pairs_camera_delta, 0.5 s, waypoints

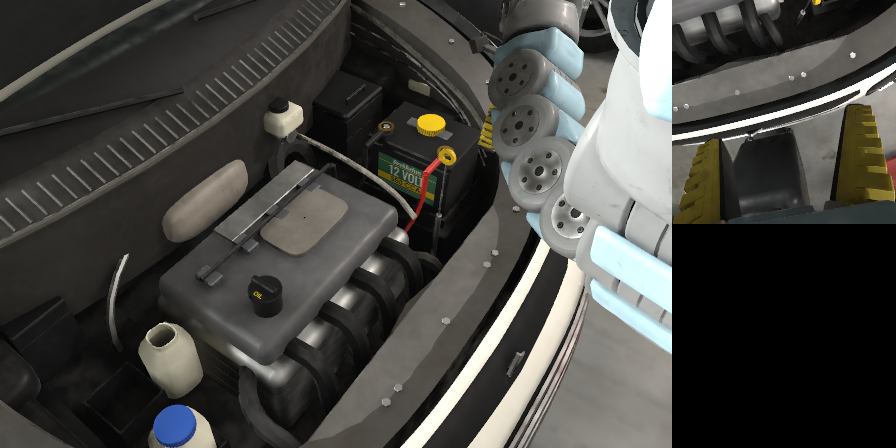R 290 -161 1043, 2 69 73, 59 -59 54, 92. Base. Camera 1135, -2 -69 -73

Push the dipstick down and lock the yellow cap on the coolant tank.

position x=+1 y=-2 z=+0 | base forward=+0 left=-80 turn_left=+0.2
